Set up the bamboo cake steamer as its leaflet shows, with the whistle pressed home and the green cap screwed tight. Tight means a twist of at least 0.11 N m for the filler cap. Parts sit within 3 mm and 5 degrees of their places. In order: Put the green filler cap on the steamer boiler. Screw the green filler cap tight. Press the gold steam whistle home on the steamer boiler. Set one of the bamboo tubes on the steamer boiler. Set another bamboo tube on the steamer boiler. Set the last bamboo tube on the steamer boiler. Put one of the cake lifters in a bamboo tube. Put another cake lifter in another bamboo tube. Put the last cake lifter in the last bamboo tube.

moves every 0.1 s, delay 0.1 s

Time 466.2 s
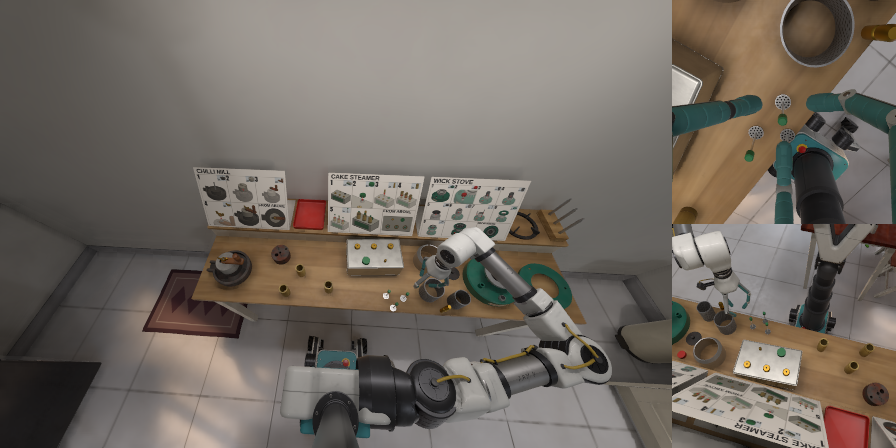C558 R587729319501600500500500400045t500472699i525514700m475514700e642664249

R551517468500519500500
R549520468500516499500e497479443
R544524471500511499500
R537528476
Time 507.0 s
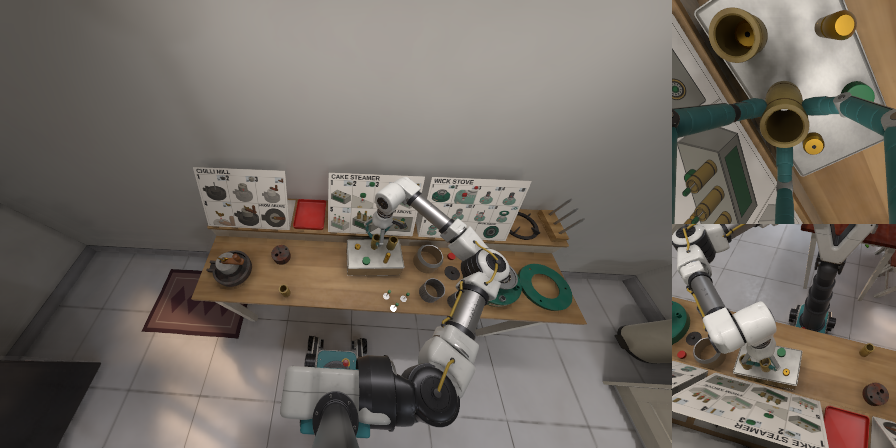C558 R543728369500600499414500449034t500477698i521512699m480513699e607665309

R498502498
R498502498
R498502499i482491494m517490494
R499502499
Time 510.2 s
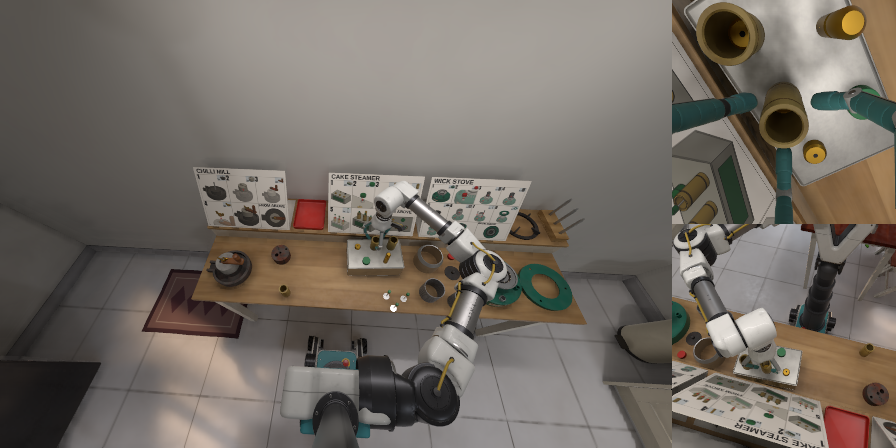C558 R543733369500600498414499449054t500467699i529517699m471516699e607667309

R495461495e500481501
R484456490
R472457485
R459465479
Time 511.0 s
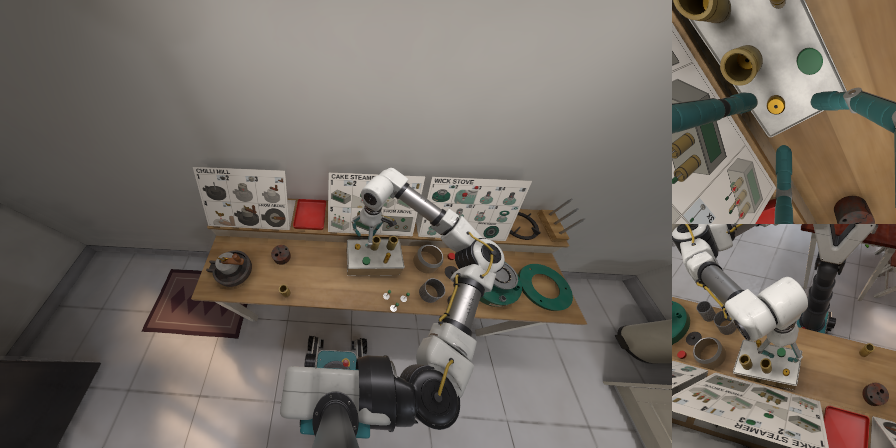C558 R527713361500600499414499449054t500467699i529517699m471516699e600657314

R446501475
R445503474
R444505474
R443507475
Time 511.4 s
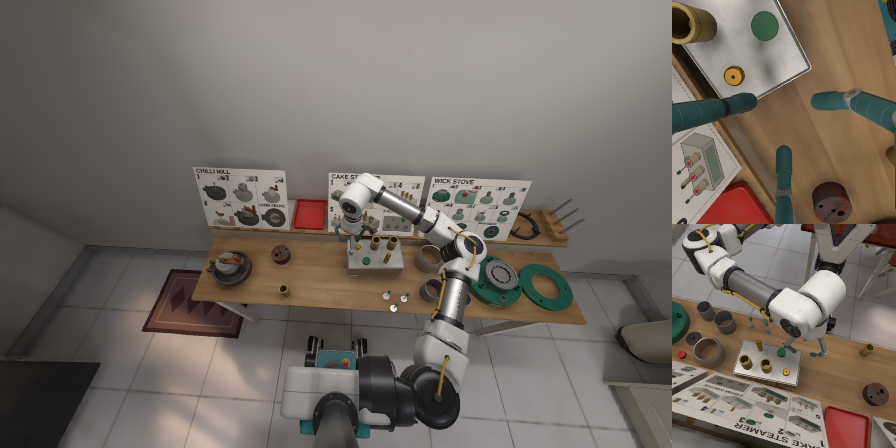C558 R510713353500600498414500449054t500467699i529517699m471516699e589657320

R444508475501501500500
R445510475
R446511475
R445513475
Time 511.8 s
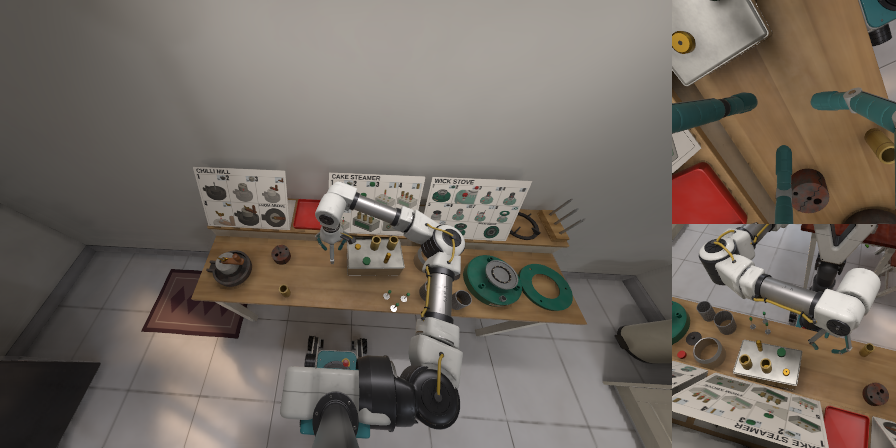C558 R492716345501600499414500449054t500467699i529517699m471516699e576658326

R445514476
R447516475
R449517475
R450520475
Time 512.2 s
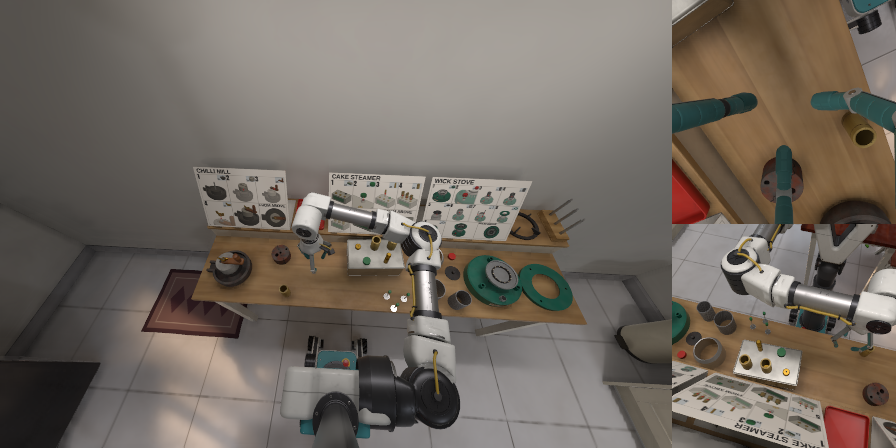C558 R474721337501600499414500450054t500467699i529517699m471516699e561660329

R451522476
R451525477
R452527478
R453531479
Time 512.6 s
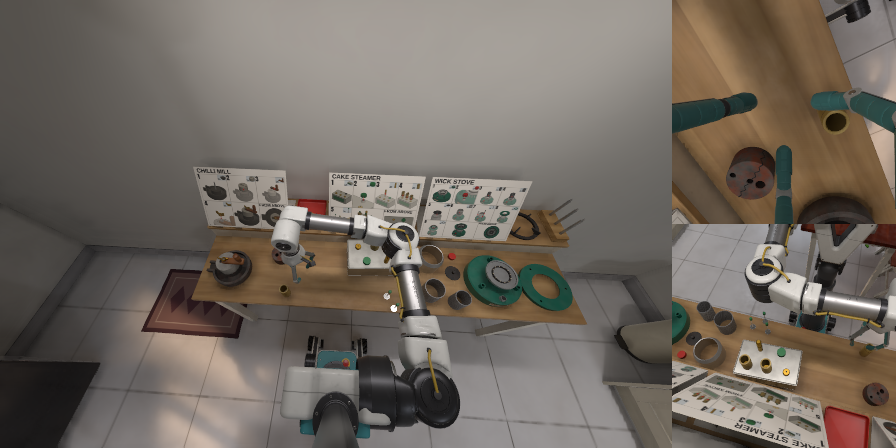C558 R458728330501600499414500450054t500467699i529517699m471516699e546663330

R456535480
R463538481
R471540485
R482535489
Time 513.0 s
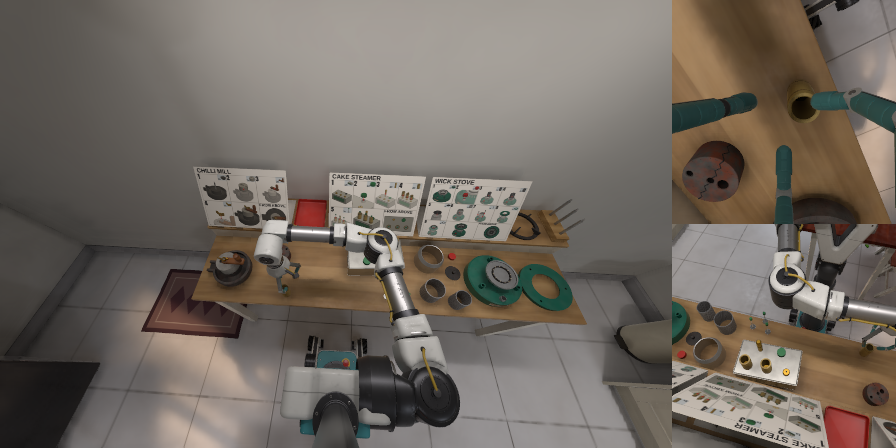C558 R444739323501600499414500450054t500467699i529517699m471516699e532669328

R490528494
R496516497
hold
hold
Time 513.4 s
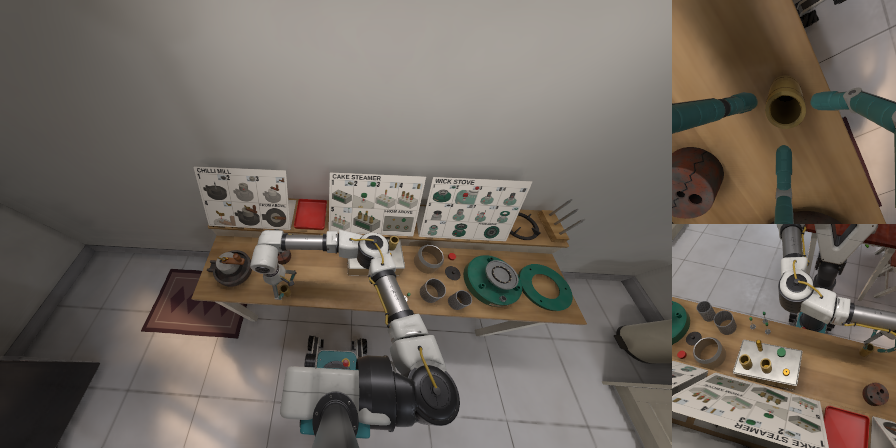C558 R440750321501600499414500450054t500467699i529517699m471516699e528674327

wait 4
R500500499
hold
hold
R500501499t500501500i497498500m503498500
R499503498500499501500t500506499i492495498m508495498
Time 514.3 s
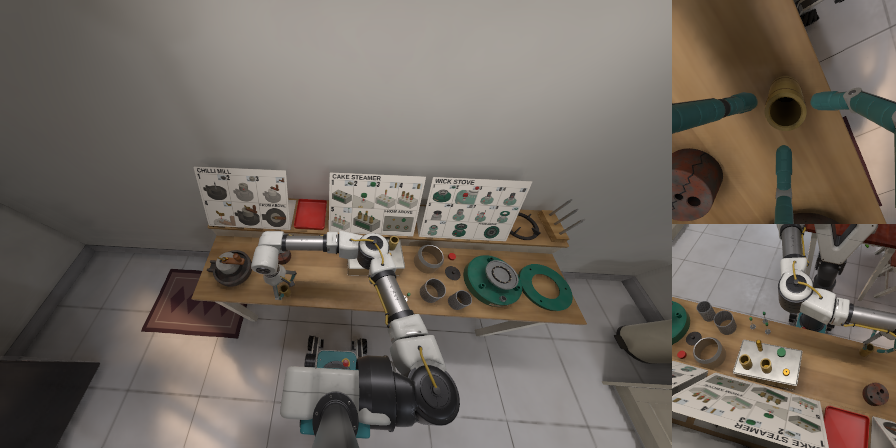C558 R440750321500600499414500450054t500467699i529517699m471516699e528675327

R499505498t500501500i498499500m502499500
R499506498t500499501i503502501m497502501
R499506499t500497501i505503501
R499506499
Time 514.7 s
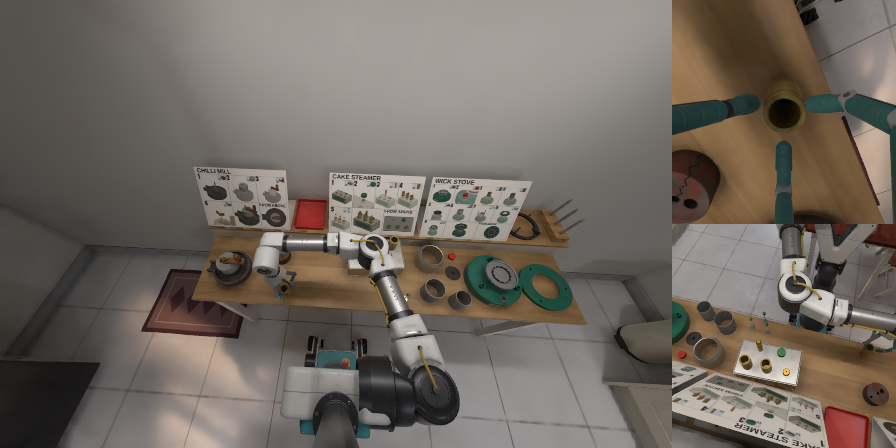C558 R440752320499600499414499449048t500469699i526515699m474515699e528676327

R499506499
R499507498
R499507499
R499507500
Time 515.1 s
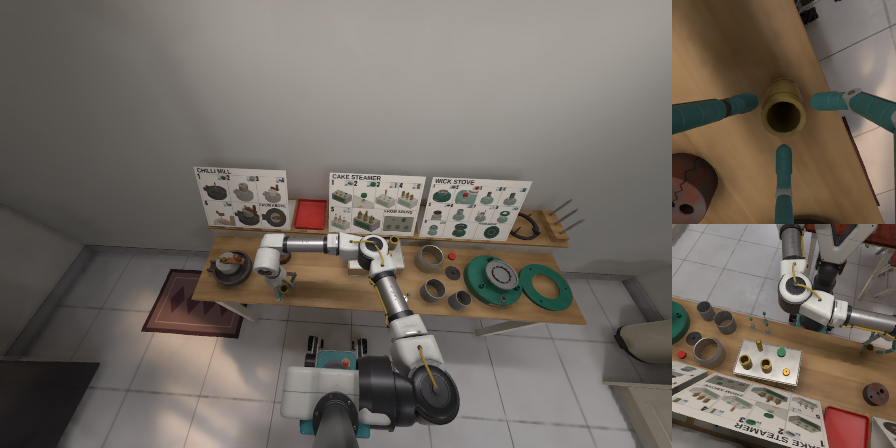C558 R440754320499600499414499449052t500468699i528516699m472516700e528677327

R500506500
R500506499
R500506499
R499506499
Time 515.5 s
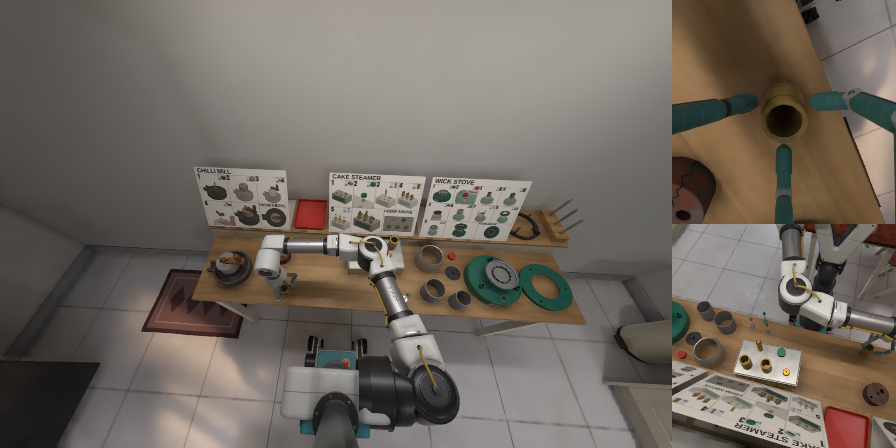C558 R440757320499600499414499449052t500468699i528516699m472516700e528678326

R499505500
R499503499
hold
hold
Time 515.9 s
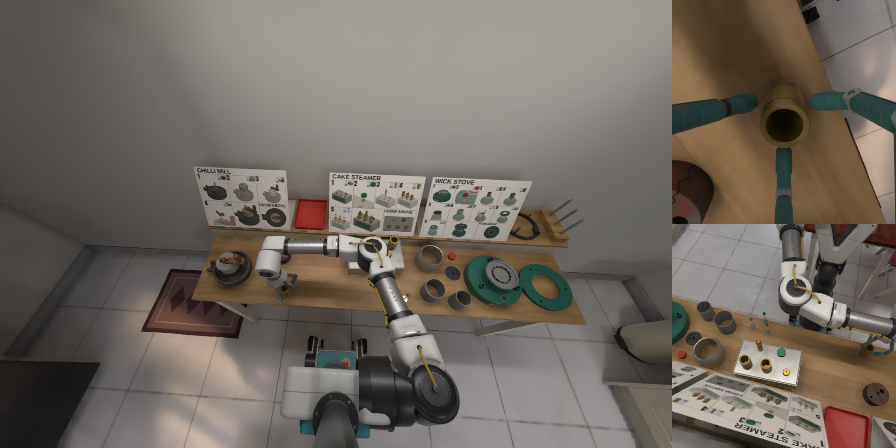C558 R440759321499600499414499449052t500468699i528516699m472516700e528679326

hold
Rt500505500i496497500m505497500
R500499499t500511500i491495500m510494500
Rt500511500i490494500
Rt500504499i494497499m506497498
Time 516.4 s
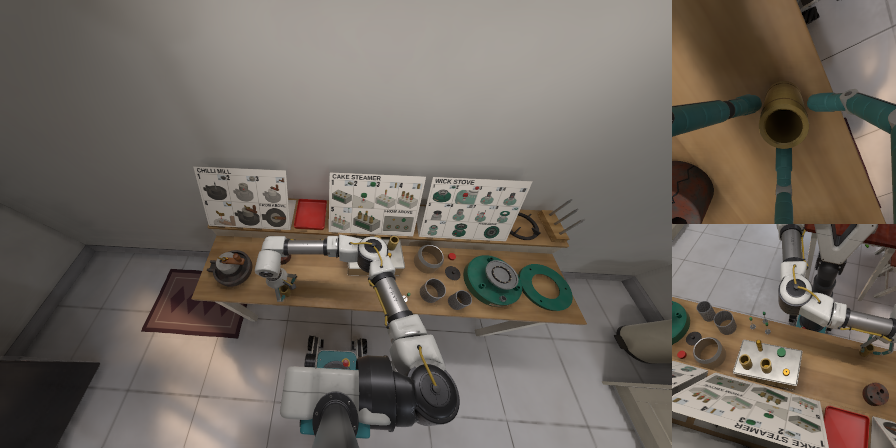C558 R440759320499600499414499449038t500475700i523513699m478512700e528679326

Rt500508497i489494496m512493495
Rt500513495i483490493m518490493
Ri483490494
hold
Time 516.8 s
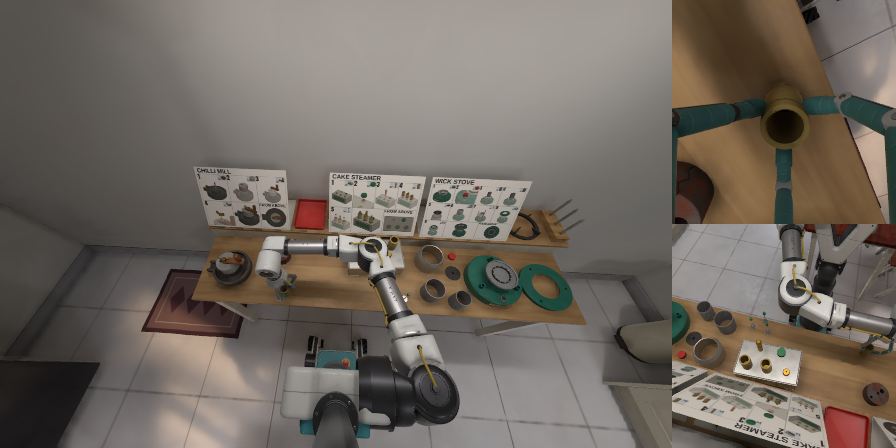C558 R440759320499600499414499449035t500477699i521512699m480512699e528679326

Rt500512497
hold
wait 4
R500492499
R500483499
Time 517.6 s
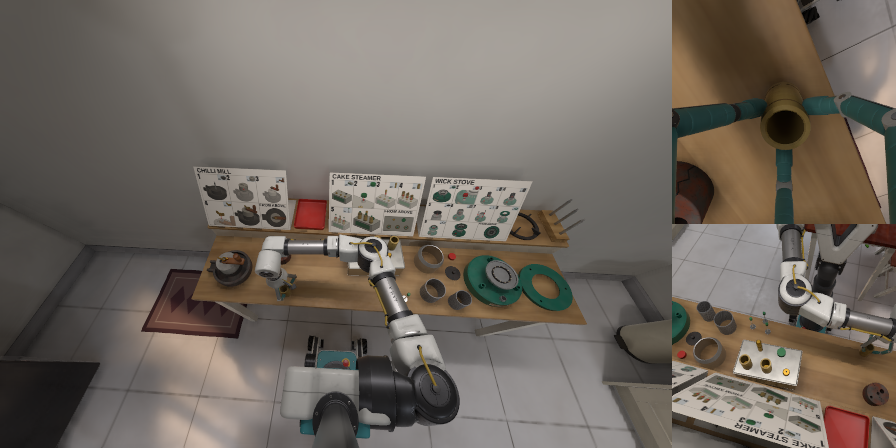C558 R440759320499600499414499449035t500477698i521512699m480512699e528679326

R501470500
R502460501
R506451504
R510444506499500499500
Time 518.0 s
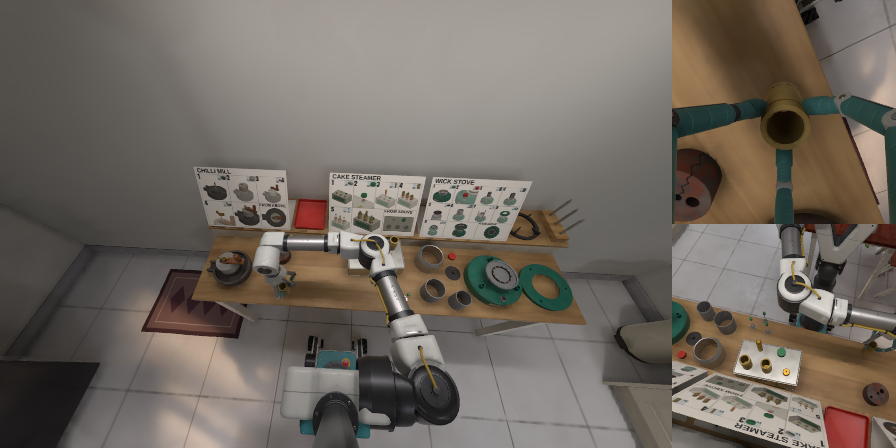C558 R440749321499600499414499449035t500477698i521512699m480512699e529675327

R519443511
R526446515
R534454519
R540462522
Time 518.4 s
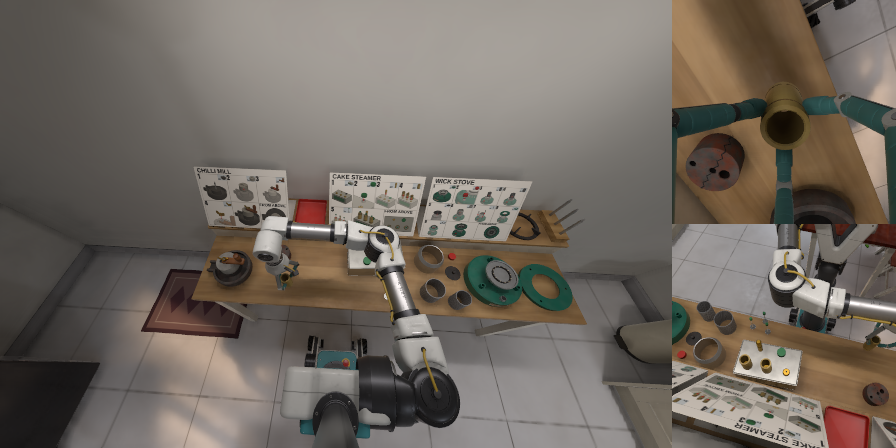C558 R447731325500600499414499449035t500477698i521512699m480512699e534666329

R546470525
R549475527
R552480529m516489495
R553484529499500500500
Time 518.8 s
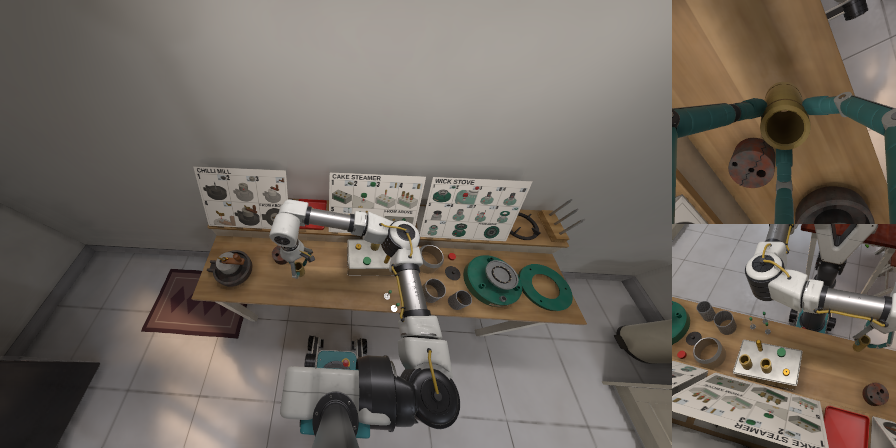C558 R462721334500600498414499449035t500477698i521512699m480512699e548660330

R553488529
R554490528
R554492528
R553494528
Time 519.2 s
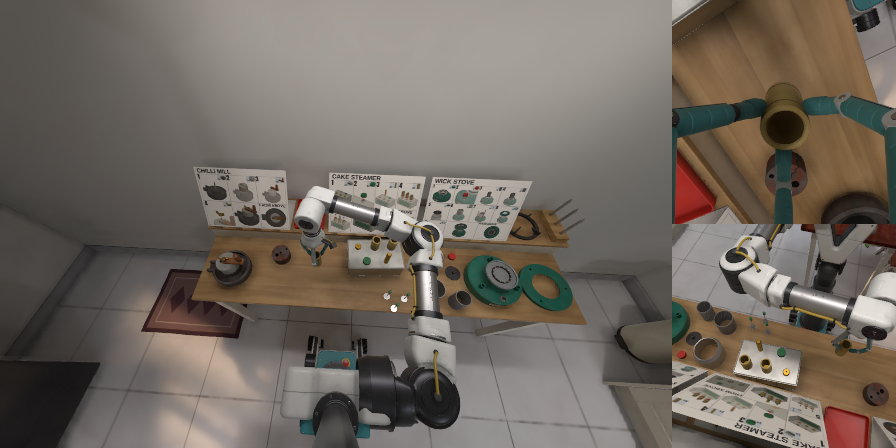C558 R479717344499600497414498449035t500477698i521512699m479511699e564658329

R553496530500500499500
R553497531
R553499531
R553501530
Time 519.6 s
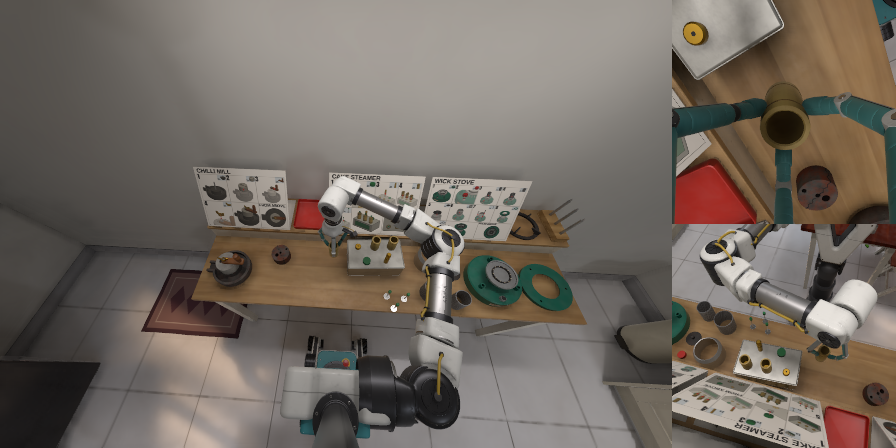C558 R497716354499600497414498449035t500477698i521512699m479511699e578658325

R553505529500500499500
R551509529
R546517525
R538524521t500511497m517491494
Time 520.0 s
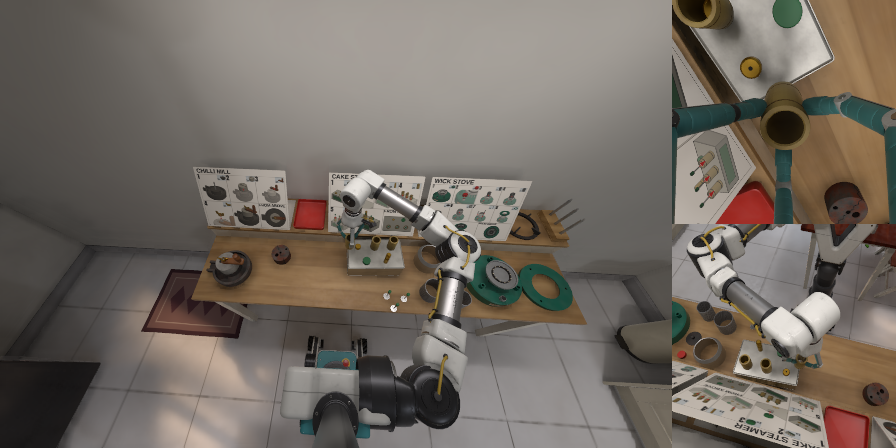C558 R515718364500600497414498449034t500477698i521512699m479511699e589659321

R526527514
R515524508
R505516502
R501508500
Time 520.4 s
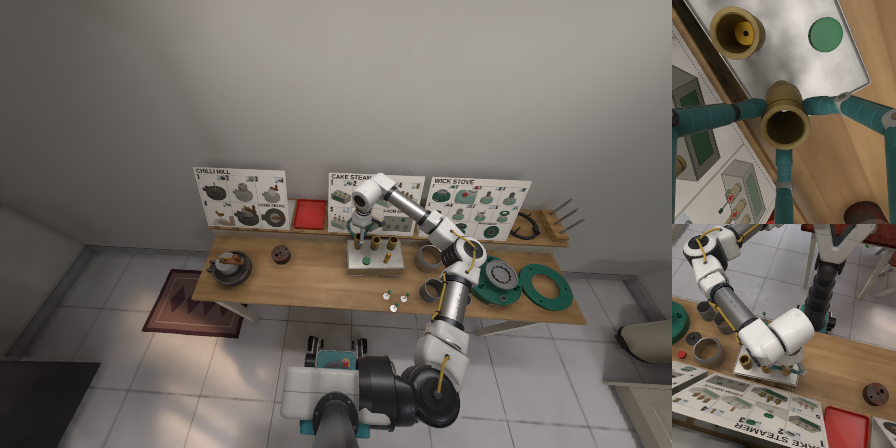C558 R523727369500600497414498449034t500477698i521512699m480512699e594663318

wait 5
R498498499
hold
hold
R498499499499500500500
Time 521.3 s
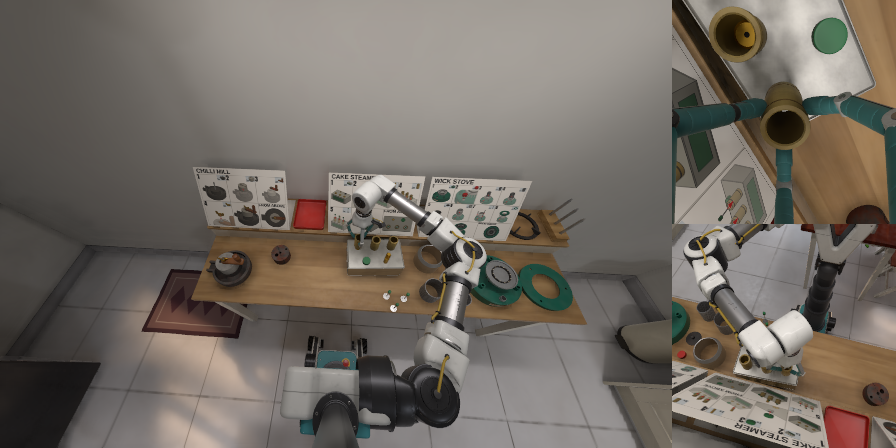C558 R523728369500600497414499449034t500477698i521512699m480512699e594664318

R498500499
R498501499
R498501499i483490494m516490495
R498502499
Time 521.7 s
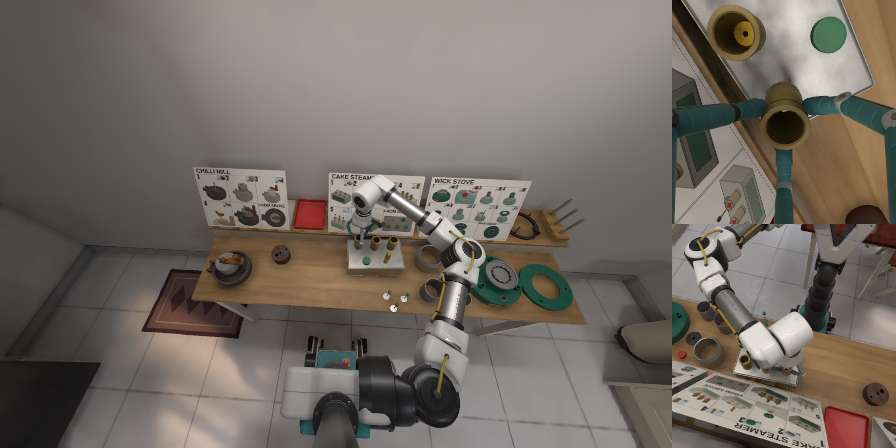C558 R523729369500600496414498449034t500477698i521512699m480512699e594664318

R499502499
R499503499
R500503499
R500503498
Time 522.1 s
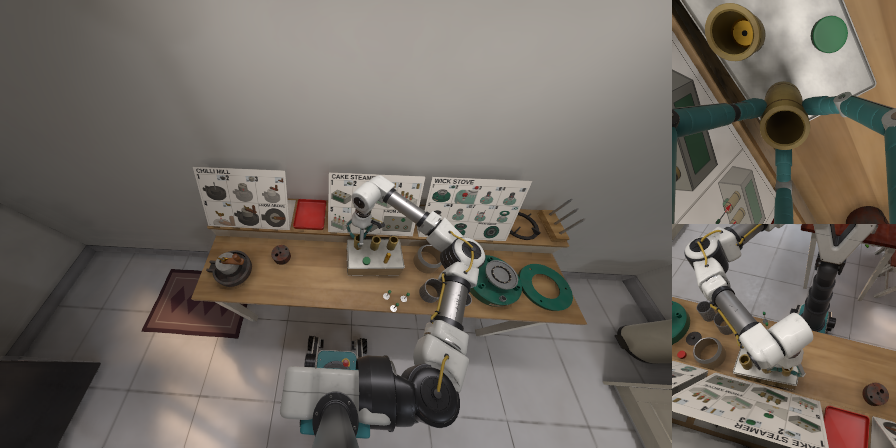C558 R523730369500600496414498449034t500477698i521512699m480512699e594665318

R499504498
R499504499
R499505499
R499504499
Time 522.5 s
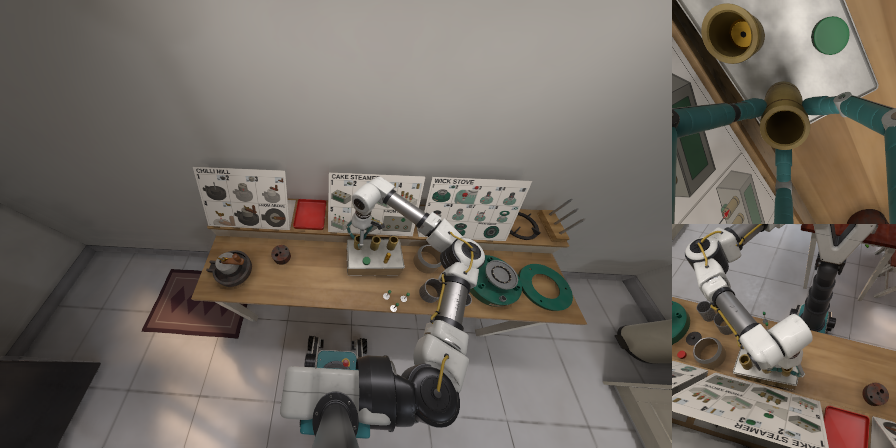C558 R523732369500600496414498449034t500477698i521512699m480512699e594665318

R499504499
R499503499
R499503498
R499503498
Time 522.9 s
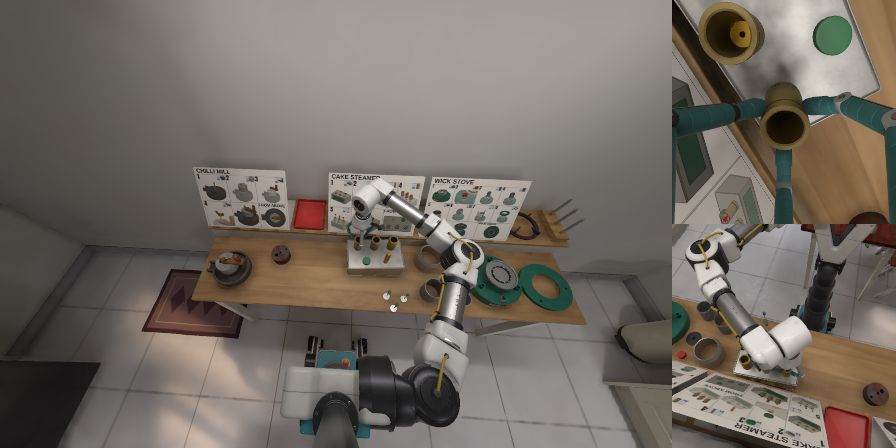C558 R523733369500600496414498449034t500477698i521512699m480511699e594666318

R499502498
hold
hold
R499500499t500508498i488492496m512492496
Rt500503500i496497499m504497499
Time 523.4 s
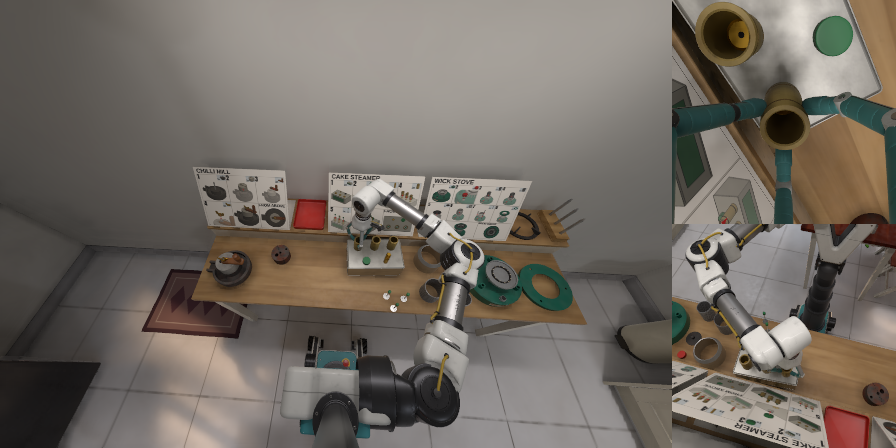C558 R523734369500600496414498449034t500477698i521512699m480511699e594667318

Rt500499500i500501500m500501500
Ri501501500m499501500
Rt500499500i501501500m498501500
Rt500498500i502501500m498501500
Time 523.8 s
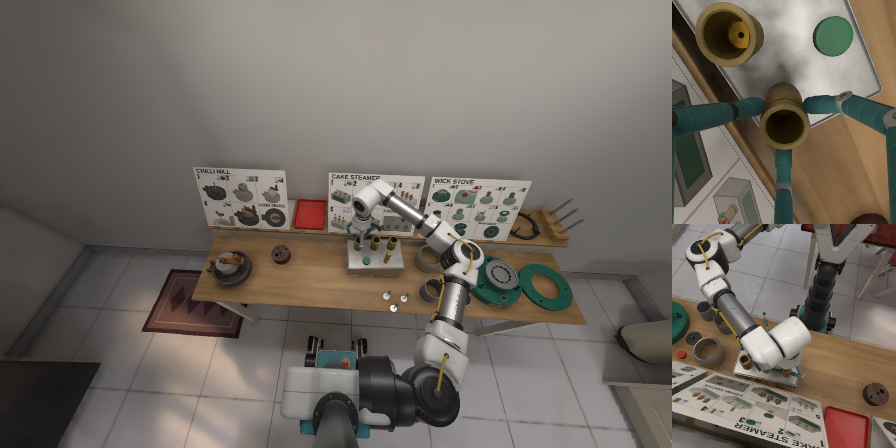C558 R523734369500600496414498449038t500475699i522513699m478512699e594667318

Rt500494500i505503500m494503500
Rt500493500i505503500m494504500
hold
hold
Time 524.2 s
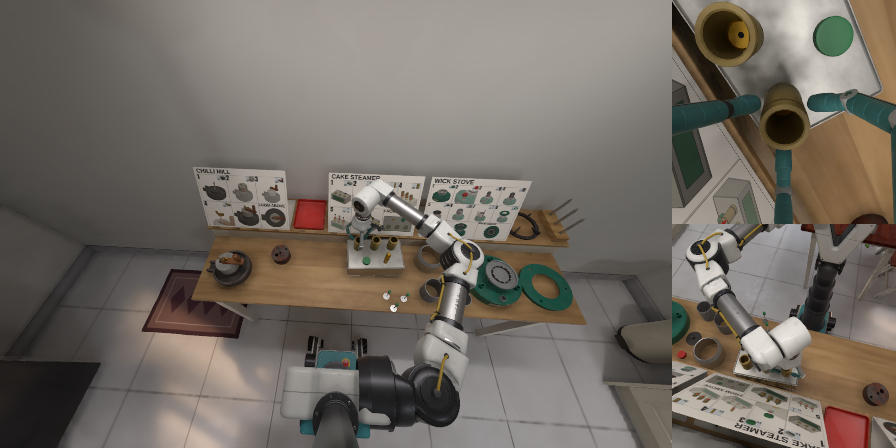C558 R523734369500600496414498449049t500469699i527515699m473515699e594667318

Ri501501500
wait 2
R499491499
R499482499
R499469498
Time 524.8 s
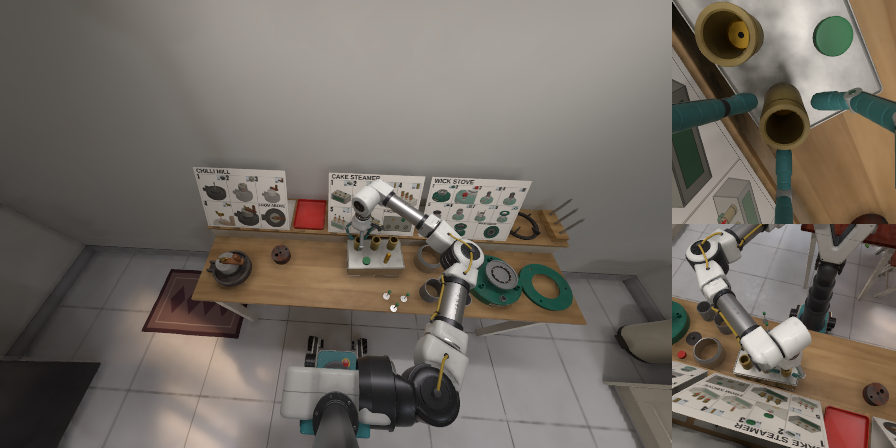C558 R523734369500600496414498449054t500467699i529517699m471517699e594667317

R501459495
R507454489
R515454481
R527463471
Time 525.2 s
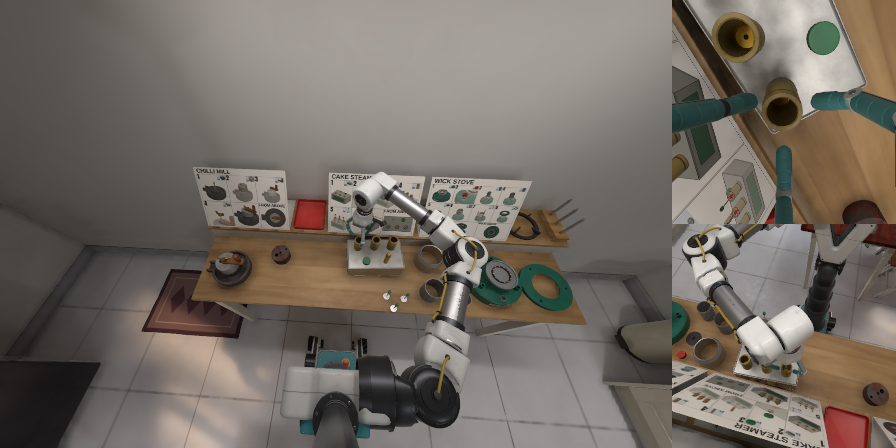C558 R524722368500600496414498449054t500467699i529517699m471517699e595661317

R536475463500500501500
R541488457
R542497454500501500500
R541504452
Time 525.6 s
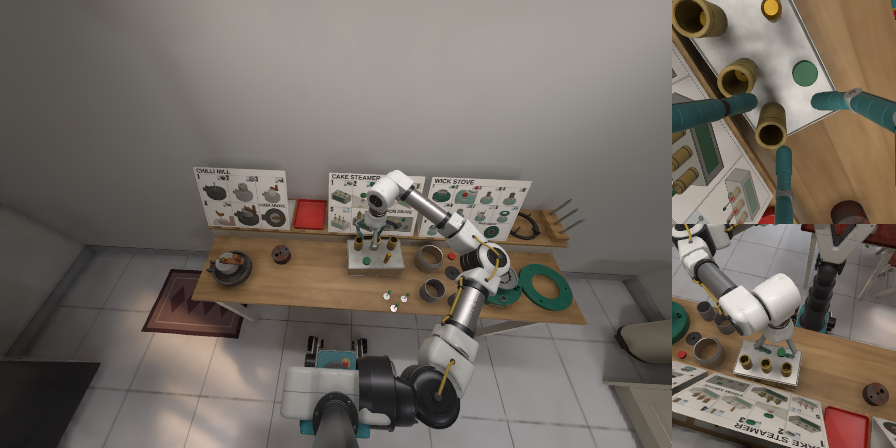C558 R535713357499600497414498449054t500467699i529517699m471517699e607658309

R540508452500500499500
R539512453
R539514455500500500500
R539517457500500500500
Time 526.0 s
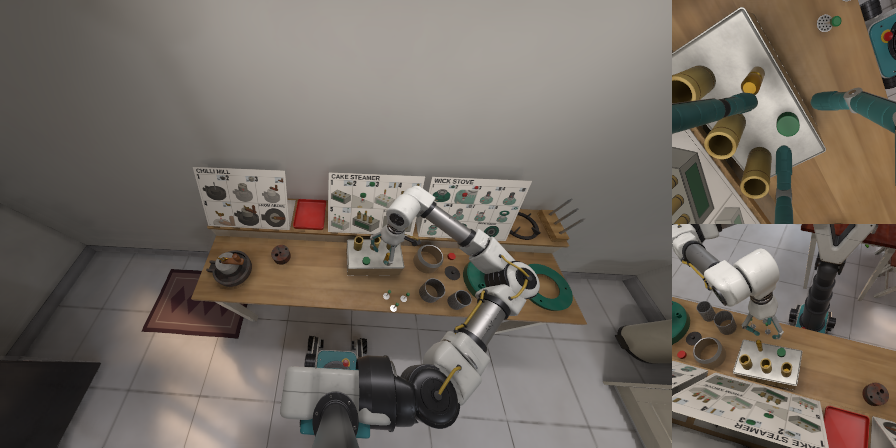C558 R548715342499600498414499449054t500467699i529517699m471517699e621660295

R540520458
R538525460
R536531462500500500500
R533536464
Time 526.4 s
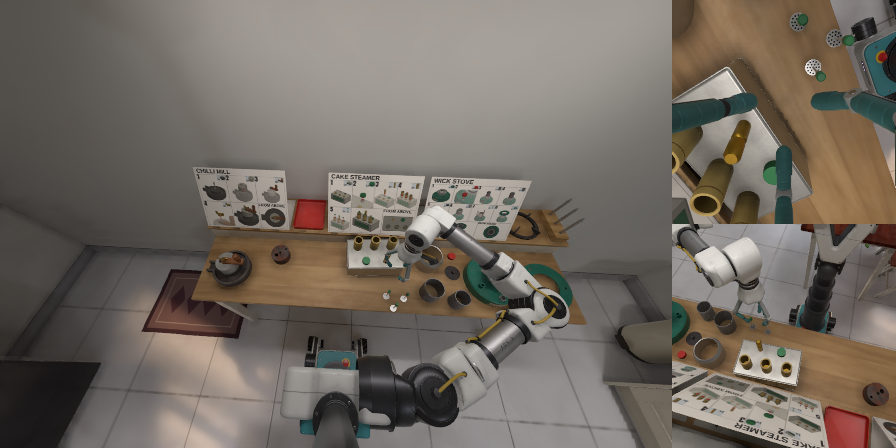C558 R562722329499600499414499449054t500467699i529517699m471517699e633663278

R530540467
R524542472
R517542478
R510538486
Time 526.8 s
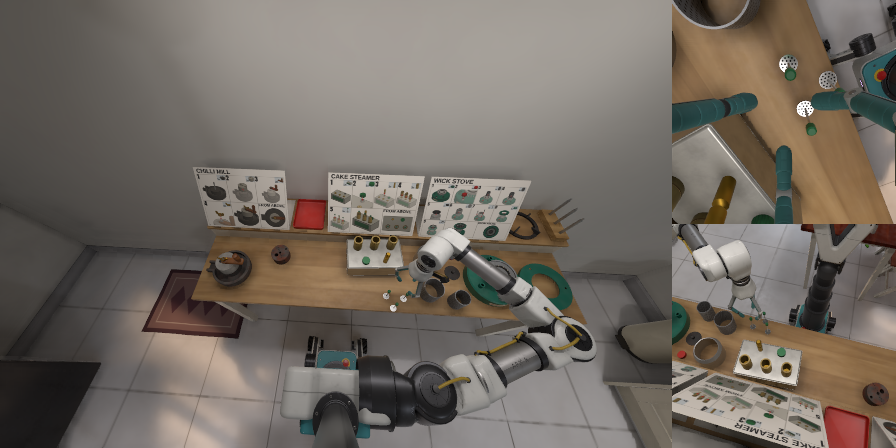C558 R572735318499600499414498449054t500467699i529517699m471517699e639665260

R505531492
R502519496
hold
hold
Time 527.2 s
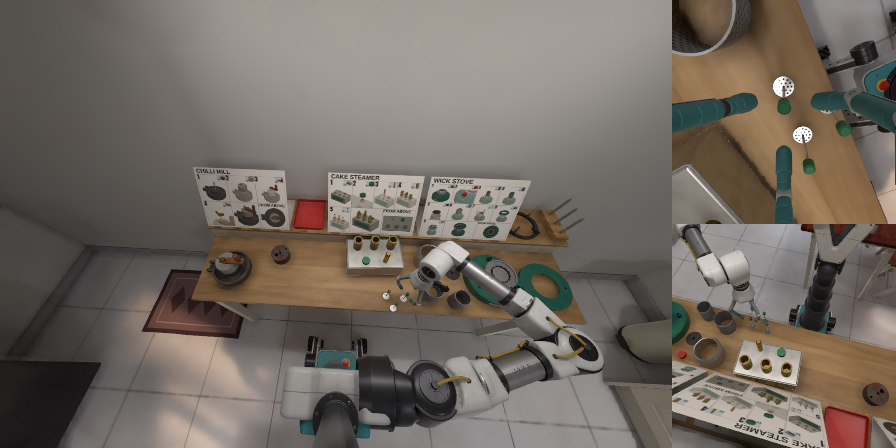C558 R575747315499600498414498449054t500467699i529517699m471517699e640667255

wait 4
R498499500
hold
hold
hold
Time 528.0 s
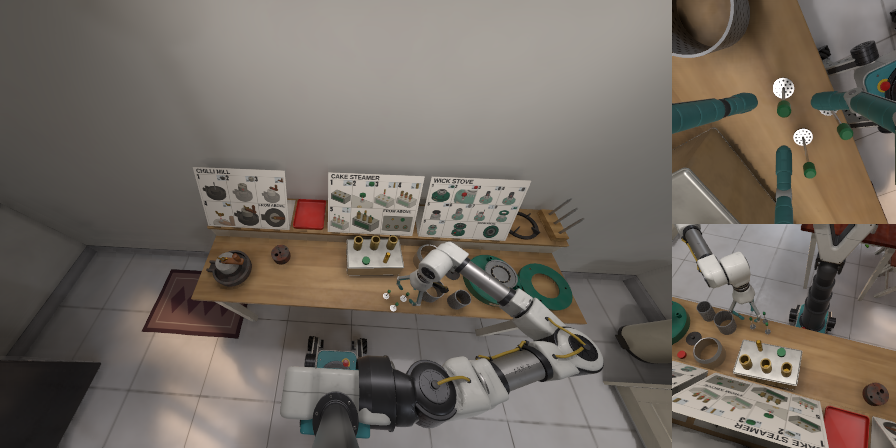C558 R575747315499600499414498449054t500467699i529517699m471517699e640667255

hold
R500500499501500499500t500504500i496497500m504498500
R500502498t500510500i491495500m509495500
R500504498t500511500i490494500m510494500e501496496
R499505498t500500501i499500500m501499500
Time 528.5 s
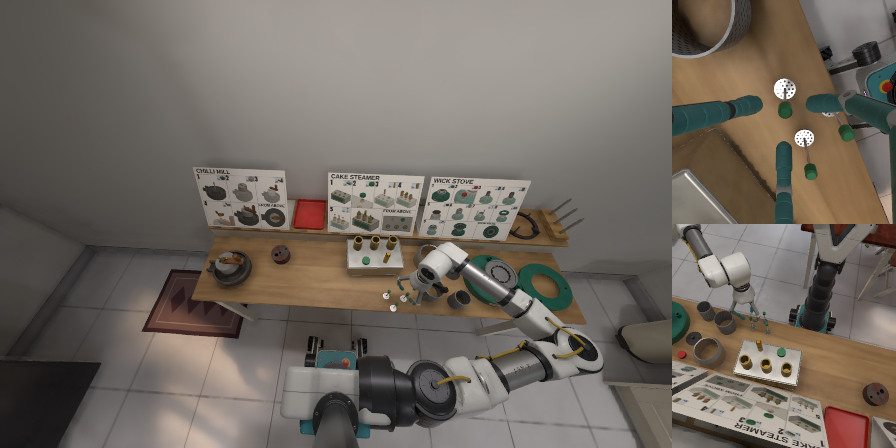C558 R576748315500600499414499449039t500475699i523513699m477513699e640667255

R499505499t500504499i494496498m506496498
R499506498t500501500i499499500m502499500
R498506498t500504500i497498501
R498506497t500499501i501501501
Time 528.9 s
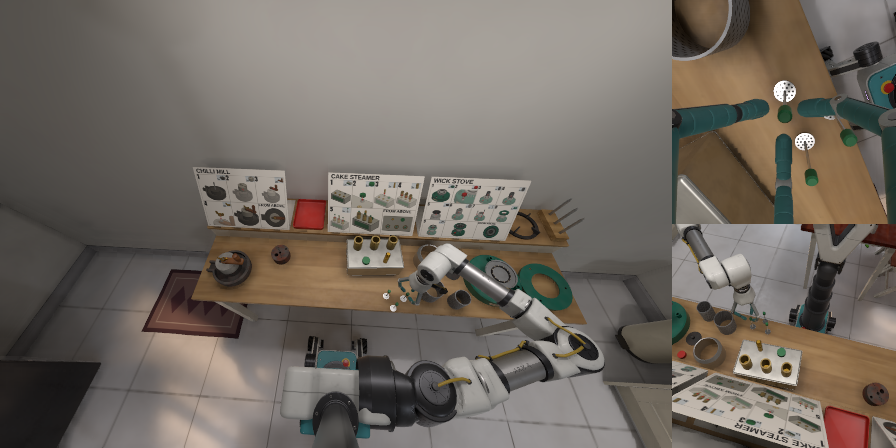C558 R576750315500600499414499449029t500478699i518510698m482510699e640666255

R498506498t500506499i493496498m507496498
R498506498t500502500i499499500m501499500
R498505499t500503499i496498499m503498499
Rt500499501i502501502m497502502
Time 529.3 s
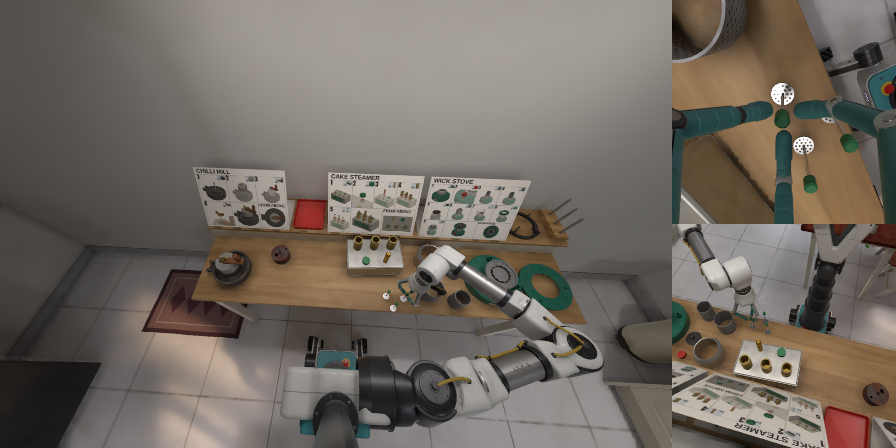C558 R575753314500600499414499449023t500482699i515508698m485508698e640667255

Rt500499501
R499499499i502501501
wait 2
R500499500t500506500i495497500m505497500
R500499501
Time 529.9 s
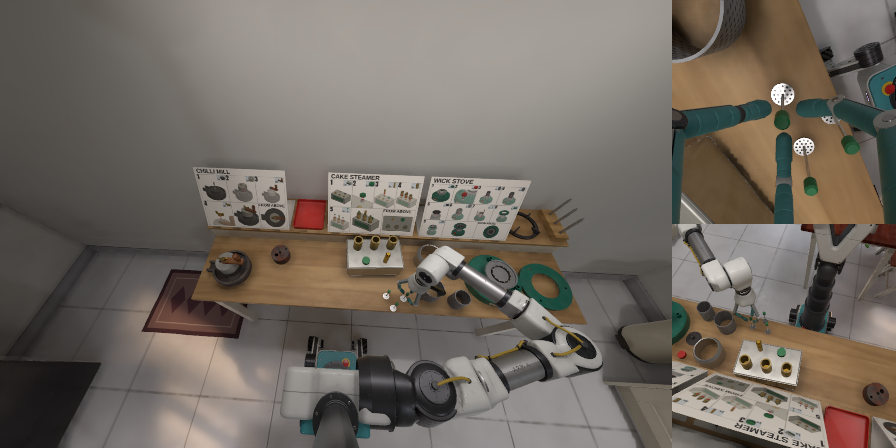C558 R575753314500600499414499449026t500481700i516509700m483510700e640667255

Rt500506500m505497500
Rt500506500i495497500m505497500
Rt500506500i495497500m505497500
Rt500501499i499499499m502499499
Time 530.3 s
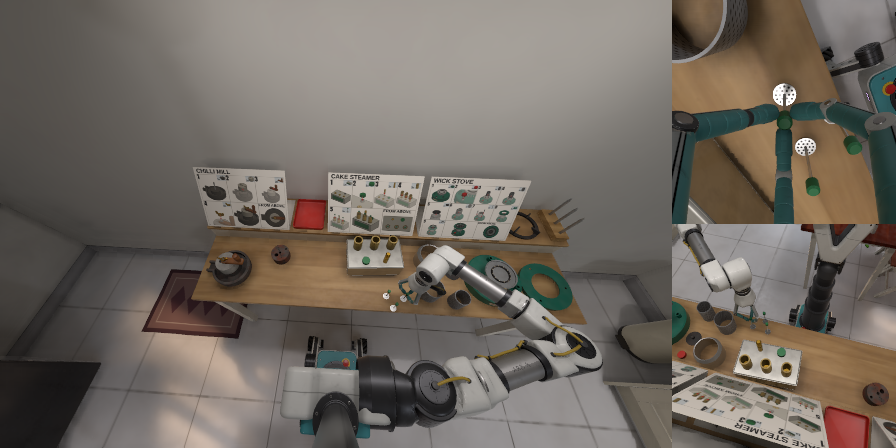C558 R576753315500600499414499449012t500489700i511506700m489506700e640667255

Rt500505498i494496497m507496497
Rt500509496i488493494m512493494
Rt500510496i487493494m513492494
Ri487493495
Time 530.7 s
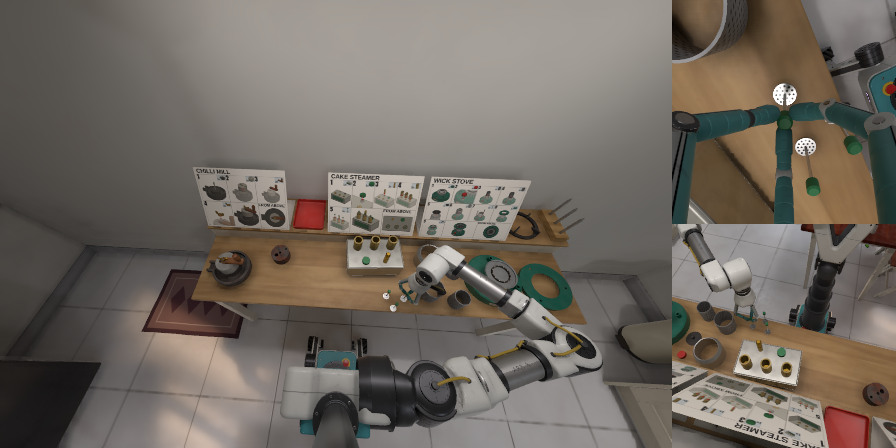C558 R576753315500600499414499449009t500490699i510505699m490506699e640667255

Rm512493495
hold
Rt500509497
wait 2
R499492500
R499484500
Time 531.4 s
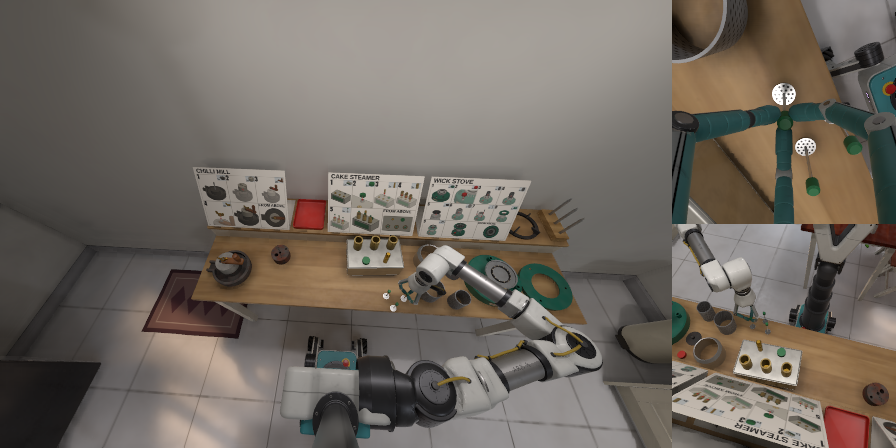C558 R576753315500600499414499449009t500490699i510506699m490506699e640667255

R499472500
R499462499
R499453500
R500447501
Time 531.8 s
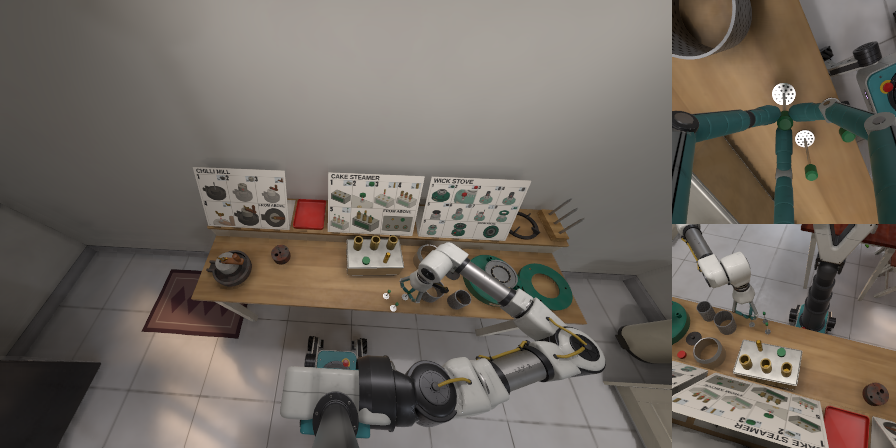C558 R576746315500600500414499449009t500490699i510506699m490506699e640666255

R499446502
R497447504
R495448506
R495448510
